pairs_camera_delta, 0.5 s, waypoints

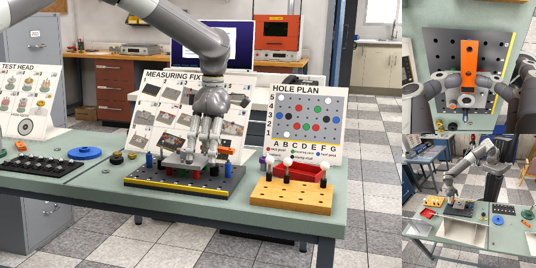R 28 42 1232, -2 97 25, -31 23 -92, 20, tips 0 -24 157, 30 95 176, 0 19 159, -30 95 176. Base. Camera 440, 1 -97 -26

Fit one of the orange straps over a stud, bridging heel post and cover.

position x=-2 y=+4 z=+2 rotation rx=-0.2 ry=+2.0 rz=-3.9 grip=-15 thumb thumb_x=+0 thumb_y=+8 thumb_z=-3 index index_x=+0 index_y=+0 index_z=+0 middle middle_x=+0 middle_y=-13 middle_z=-6 ring ring_x=+0 ring_y=+1 ring_z=-1 | base forward=+0 left=+0 turn_left=+0.0
